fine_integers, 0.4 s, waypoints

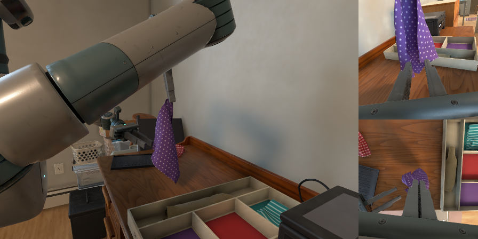R 543 93 357, 17 -4 -98, -21 -98 1, 2. L 479 182 167, 37 -90 -24, -93 -38 0, 27. Base. Camera 158 -584 423, 52 84 -18, 85 -52 2
54305,9297,35713,30876,-3257,2768,187,47879,18205,16710,17000,-11394,13245,2741,0,0,0

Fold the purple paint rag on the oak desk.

54318,9290,35712,30881,-3239,2762,0,49043,15614,15867,16994,-11401,13250,2762,-1,2,-3
